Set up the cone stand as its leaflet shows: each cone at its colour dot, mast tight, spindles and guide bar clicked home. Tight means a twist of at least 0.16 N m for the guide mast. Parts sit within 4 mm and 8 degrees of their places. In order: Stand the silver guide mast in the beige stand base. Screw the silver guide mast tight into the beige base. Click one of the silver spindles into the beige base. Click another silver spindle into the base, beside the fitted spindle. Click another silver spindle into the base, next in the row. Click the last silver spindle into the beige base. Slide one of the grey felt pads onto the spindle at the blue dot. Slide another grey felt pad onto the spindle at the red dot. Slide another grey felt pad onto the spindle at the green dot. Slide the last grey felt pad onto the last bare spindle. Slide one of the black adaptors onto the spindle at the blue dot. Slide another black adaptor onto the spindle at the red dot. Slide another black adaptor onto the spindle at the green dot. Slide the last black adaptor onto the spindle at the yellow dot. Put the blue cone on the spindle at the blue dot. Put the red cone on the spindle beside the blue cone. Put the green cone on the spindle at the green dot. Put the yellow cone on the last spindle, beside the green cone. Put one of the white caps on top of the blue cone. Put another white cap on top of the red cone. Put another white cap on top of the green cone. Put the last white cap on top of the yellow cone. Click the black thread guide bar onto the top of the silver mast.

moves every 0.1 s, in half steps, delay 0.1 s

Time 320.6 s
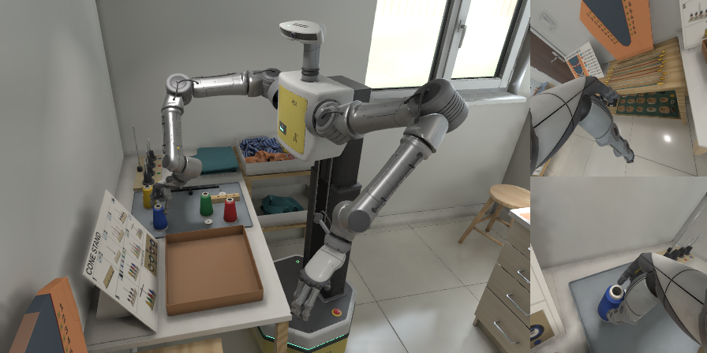C529 R398712564479594473421500561037t513514634i516587636m507547580r489543571e415608623 L535682425500600500566500575104t509510633i525388635m506387635r489387631e605568468

R501498503
hold
Rt501503500i500498500
Rt501506500i500495500
Rt502510500i500492500
Rt501509500i500495500
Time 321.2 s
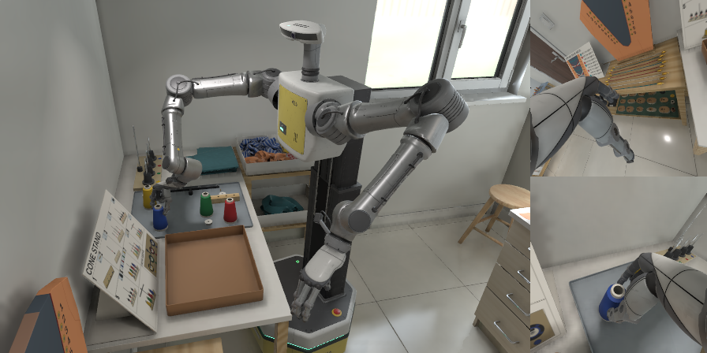C529 R397712563479594473421500561031t513518634i516584636m507547580r489543571e415608623 L535682425500600500566500575104t509510633i525388635m506387635r489387631e605568468

Rt500502500i500494500
Rt500498500i500498500
Rt500502499i501494499r500500499
Rt500509498i501490498m500500497r500500497
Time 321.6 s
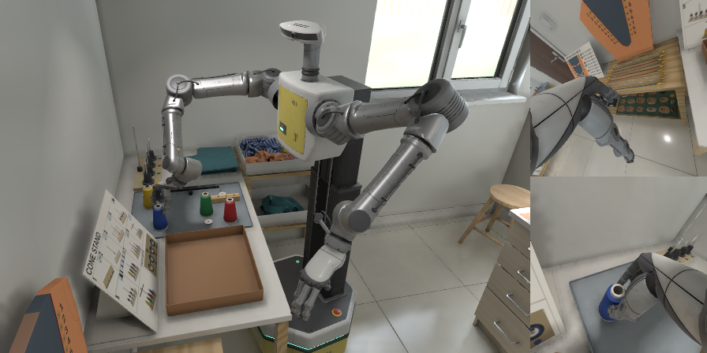C529 R397712563479594473421500561025t514522634i516579636m507547580r489543571e415608623 L535682425500600500566500575104t509510633i525388635m506387635r489387631e605568468

Rt500512497i501487497
Rt500511498m500500496r500500497
Rt500512498i501487498m500500497r500500497
Rt501512498m500500497r500500497
Rt501513498m500500497r500500497
